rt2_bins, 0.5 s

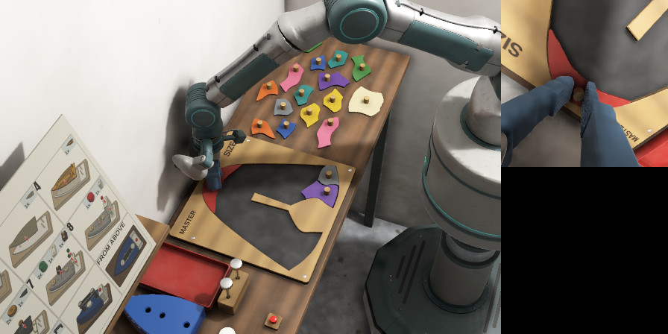R 608 327 24, -3 4 -100, -42 90 5, 17. Camera 76 1197 1336, 28 -56 -78, -92 -39 -5

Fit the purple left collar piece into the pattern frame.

0 127 130 133 128 128 128 204
